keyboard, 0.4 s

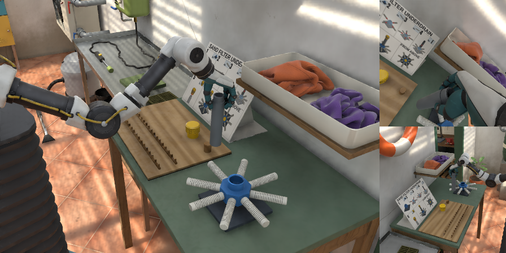R 85 562 1046, 0 100 0, 89 0 45, 31, tips 15 23 124, 21 69 125, 4 70 126, -13 62 121, -28 65 109. Base. Camera 832, 0 53 85, 100 1 0

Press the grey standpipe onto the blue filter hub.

> d27 r23 s104 l1 x15
